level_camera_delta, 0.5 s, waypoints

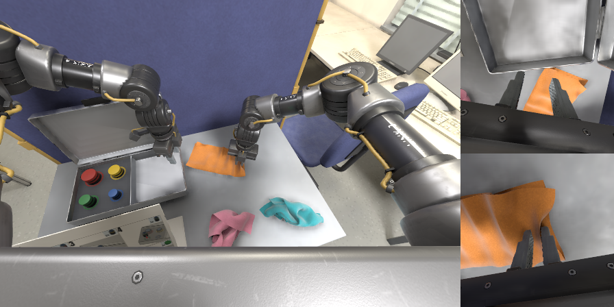R 40 649 390, -10 99 1, 98 10 -18, 14. L -206 538 351, -1 100 0, 5 0 100, 40. Base. Head 0 56. Camera 669, 0 83 56, 100 0 0

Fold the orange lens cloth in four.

R513500499500500500524 L500500500 B500500500
